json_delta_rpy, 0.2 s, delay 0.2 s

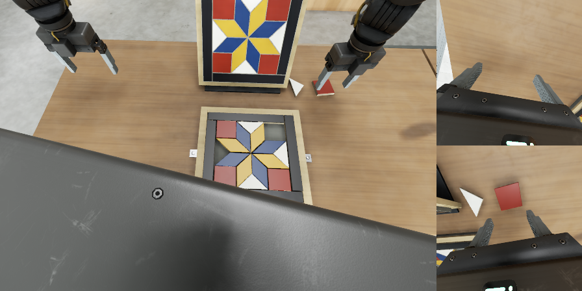R 569 -211 60, -1 0 -100, 33 -94 0, 71. L 435 461 86, 0 0 -100, 20 -98 0, 110. Base. Head 14 66. Camera 108 14 505, 39 10 -91, 24 -97 0

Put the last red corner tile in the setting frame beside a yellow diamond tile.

{"right": {"position": {"x": 4.6, "y": 0.1, "z": -4.7}, "rotation": {"roll": 0.1, "pitch": 0.1, "yaw": 0.2}, "grip": 0.62}}
